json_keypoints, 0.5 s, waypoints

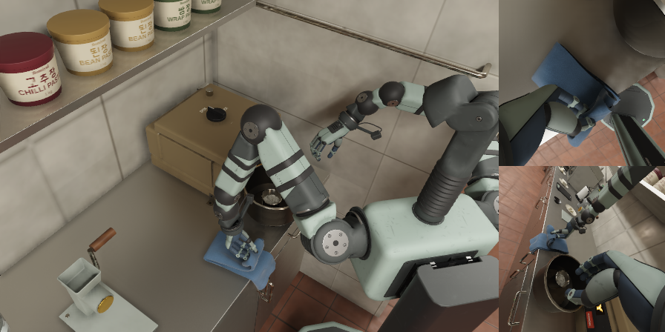R 413 90 274, -2 10 -99, -17 98 10, 28, tips 13 19 105, 17 60 105, 3 59 106, -10 60 102. L 240 340 74, -42 -68 -61, -32 -52 79, 1, tips 12 -28 105, 18 -42 105, 3 -41 106, -11 -38 103. Camera -389 519 1086, 69 -17 -71, -19 -98 5
{"right": {"points": [415.5, 78.1, 393.8, 417.4, 66.2, 272.0, 409.4, 113.6, 276.9], "thumb": [12.8, 18.7, 104.6], "index": [17.4, 59.9, 105.3], "middle": [3.1, 59.4, 105.6], "ring": [-10.3, 59.8, 102.0]}, "left": {"points": [290.5, 420.9, 147.1, 237.1, 334.5, 82.4, 243.6, 345.3, 66.0], "thumb": [12.1, -28.1, 105.0], "index": [17.7, -41.8, 105.1], "middle": [3.3, -41.0, 105.9], "ring": [-11.0, -38.0, 102.6]}}

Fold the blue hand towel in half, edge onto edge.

{"right": {"points": [415.5, 78.0, 393.9, 417.3, 66.2, 272.1, 409.3, 113.5, 276.9], "thumb": [12.9, 18.3, 103.9], "index": [17.5, 60.5, 104.7], "middle": [3.1, 59.8, 105.4], "ring": [-10.1, 59.8, 102.5]}, "left": {"points": [288.4, 418.4, 140.7, 235.1, 332.5, 75.3, 241.5, 342.9, 59.4], "thumb": [14.4, -49.4, 97.0], "index": [16.3, -32.1, 101.5], "middle": [4.0, -33.8, 102.1], "ring": [-10.9, -38.7, 102.5]}}
